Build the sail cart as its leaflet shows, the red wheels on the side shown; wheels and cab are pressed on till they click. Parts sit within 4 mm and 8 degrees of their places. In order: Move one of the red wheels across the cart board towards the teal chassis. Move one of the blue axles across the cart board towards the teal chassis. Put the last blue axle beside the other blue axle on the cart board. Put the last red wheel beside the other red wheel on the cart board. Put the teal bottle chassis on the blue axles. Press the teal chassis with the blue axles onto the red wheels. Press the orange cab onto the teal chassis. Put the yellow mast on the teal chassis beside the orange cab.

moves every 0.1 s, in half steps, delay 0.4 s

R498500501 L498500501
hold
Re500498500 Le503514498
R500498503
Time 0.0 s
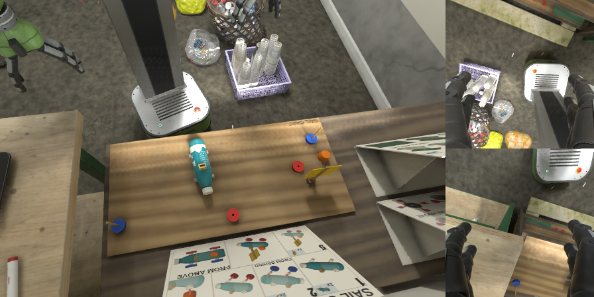C566 R388625355500600500588500548126t518426647i518574647m482574647r482426647e393582429 L531625421500600500412500452126t518574647i518426647m482426647r482574647e480581475

L501498502
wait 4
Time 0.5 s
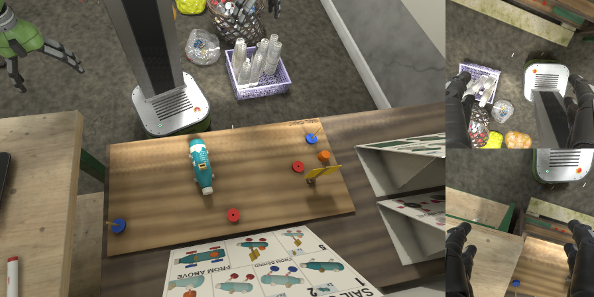C566 R388625355500600500588500548126t518426647i518574647m482574647r482426647e393582429 L531625421500600500412500452126t518574647i518426647m482426647r482574647e480583475

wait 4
B502501498
B509507489
B520515475
B531523461
B541529451
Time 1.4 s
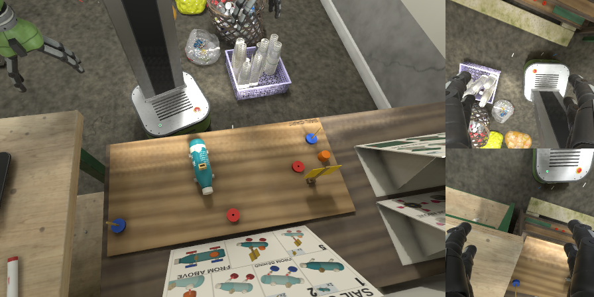C566 R387625355500600500588500547126t518426647i518574647m482574647r482426647e393582429 L531625421500600500412500453126t518574647i518426647m482426647r482574647e480583474

B546533445
B548533442
B545531444
B539528452
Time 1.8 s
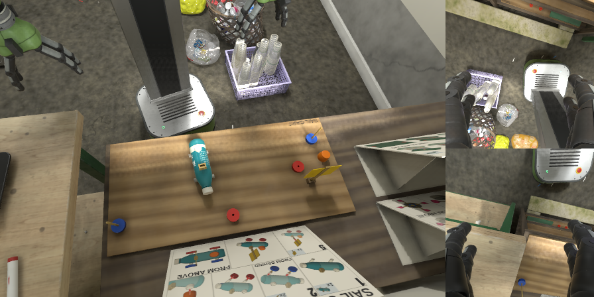C566 R388624354501600500593500538126t518426647i518574647m482574647r482426647e403582426 L539625404500600500407500462126t518574647i518426647m482426647r482574647e494583461

B530522462
B520514475
B508505490
hold
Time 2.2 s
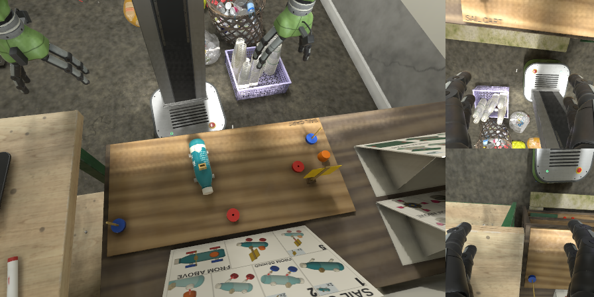C566 R393625349500600500598500522126t518426647i518574647m482574647r482426647e417582419 L550626373499600500402500478126t518574647i518426647m482426647r482574647e513583439

hold
hold
hold
hold
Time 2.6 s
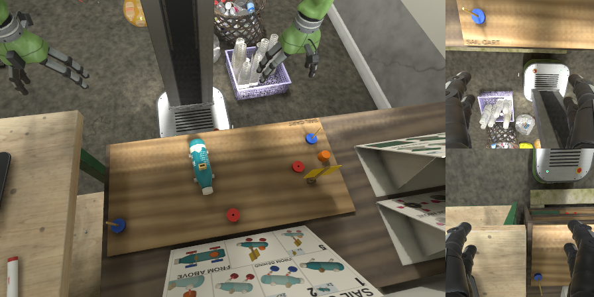C566 R392625348500600500598500517126t518426647i518574647m482574647r482426647e421582417 L550625366500600500402500483126t518574647i518426647m482426647r482574647e517583433

hold
hold
hold
hold
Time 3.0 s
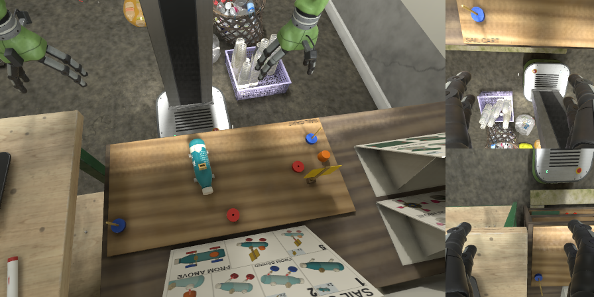C566 R392625349500600500598500518126t518426647i518574647m482574647r482426647e421582417 L549625366500600500402500482126t518574647i518426647m482426647r482574647e517583433

R502496493500504500500t500503500i500498500m500498500r500502500 L504496492496500498500t500497500i500503500m500503500r500497500
R510492477500512500500t500508500i500492500m500492500r500508500 L512496473490500497500t500492500i500509500m500509500r500491500
R521484453499522498500t500512500i500488500m500488500r500512500 L525494447482498496500t500488500i500512500m500512500r500488500
R531478432498530497500t500510500i500489500m500489500r500511500 L536492423473496495500t500489500i500511500m500511500r500489500
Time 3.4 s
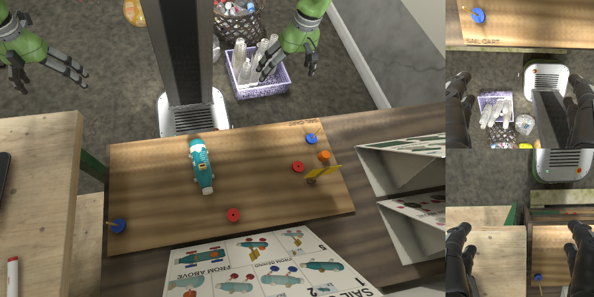C566 R392625348500600500598500518126t518426647i518574647m482574647r482426647e421582417 L550625366500600500402500482126t518574647i518426647m482426647r482574647e517583433

R533472423498534497500t500508500i500489500m500489500r500511500e485482438 L541492409469496493500t500492500i500511500m500511500r500489500
R535470419498538497500t500506500i500489500m500489500r500511500e491470436 L541490407467498493500t500494500i500511500m500511500r500489500
R535470419498538497500t500505500i500489500m500489500r500511500 L542488408464498493500t500495500i500511500m500511500r500489500
R534470420498538497500t500505500i500489500m500489500r500511500e494480428 L542488408464496493500t500495500i500511500m500511500r500489500e510510487
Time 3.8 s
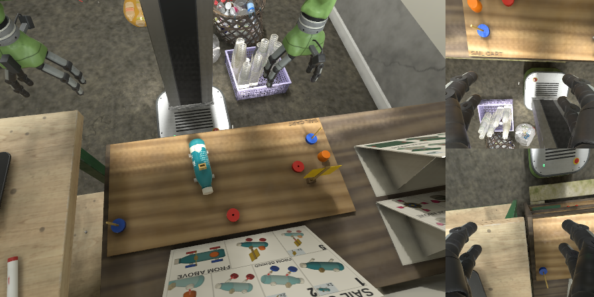C566 R396621339501600499600499502108t518438647i518562647m482562647r482438647e418581409 L555624355503599488402500481108t518562647i518438647m482438647r482562647e520585428

R534470420496538498500t500507500i500489500m500489500r500511500 L542488411465496492500t500493500i500511500m500511500r500489500
R537470420496538498500t500508500i500489500m500489500r500511500 L537488418468498492500t500492500i500511500m500511500r500489500
R535470419495538497500t500509500i500490500m500490500r500510500 L527492441477498493500t500491500i500505500m500505500r500495500
R535470419495538497500t500509500i500495500m500495500r500505500 L517496464485498497500t500491500i500504500m500504500r500496500
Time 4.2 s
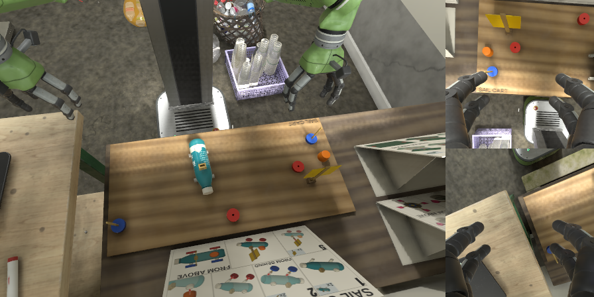C566 R404615320502600499596498474088t518445647i518549647m482549647r482451647e416576394 L564622333507593464402500479088t518555647i518451647m482451647r482549647e524588420

R534470420498538497500t500509500i500496500m500496500r500504500 L506496485t500491500
R534470420498538497500t500508500 L502496499496500498500t500500499i500507499m500507499r500493499
R534470420495538497500t500502500i500492499m500492499r500508499 Lt500490498i500520496m500520496r500480496
R534470420495538497500t500510498i500481496m500481496r500519496 Lt500498500i500503500m500503500r500497500
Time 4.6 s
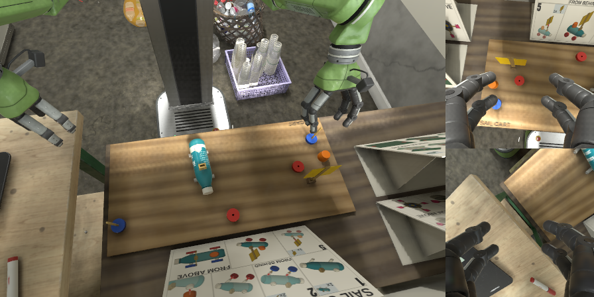C566 R412609302503600496585496447066t518456647i518538647m482538647r482462647e417572377 L571621319512586450403500477068t518544647i518460647m482460647r482540647e527589415

R534470420495538497500t500503499i500497499m500497499r500503499 Li500495501m500495501r500505501
R535472422496538498500t500501500i500506501m500506501r500494501 Li500489502m500489502r500511502
R531484430496538498500
R524502443495536497500
